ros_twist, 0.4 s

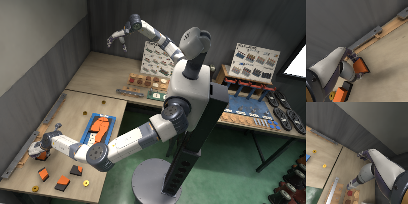R 538 -317 432, 0 0 -100, 100 0 0, 96, tips 15 -12 123, 21 106 124, 4 106 125, -13 107 122, -28 104 102. L 713 338 35, 0 0 -100, -98 -20 0, 41, tips 15 -18 124, 24 -75 125, 6 -72 125, -10 -40 59, -21 -40 54. Camera 127 777 1066, 6 -73 -68, -96 -24 16

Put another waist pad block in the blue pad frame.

right_twist: {linear: {x: 0.000, y: 0.000, z: 0.000}, angular: {x: 0.00, y: 0.00, z: 0.00}}
right_gripper: {position: 0.096}
right_thumb: {thumb_x: 0.000, thumb_y: 0.000, thumb_z: 0.000}
right_index: {index_x: 0.000, index_y: 0.000, index_z: 0.000}
right_middle: {middle_x: 0.000, middle_y: 0.000, middle_z: 0.000}
right_ring: {ring_x: 0.000, ring_y: 0.000, ring_z: 0.000}
right_little: {little_x: 0.000, little_y: 0.000, little_z: 0.000}
left_twist: {linear: {x: 0.000, y: 0.000, z: 0.010}, angular: {x: 0.00, y: 0.00, z: 0.00}}
left_gripper: {position: 0.026}
left_thumb: {thumb_x: 0.000, thumb_y: 0.000, thumb_z: 0.000}
left_index: {index_x: 0.000, index_y: 0.000, index_z: 0.000}
left_middle: {middle_x: 0.000, middle_y: 0.000, middle_z: 0.000}
left_ring: {ring_x: -0.002, ring_y: -0.004, ring_z: -0.007}
left_little: {little_x: -0.001, little_y: -0.003, little_z: -0.005}
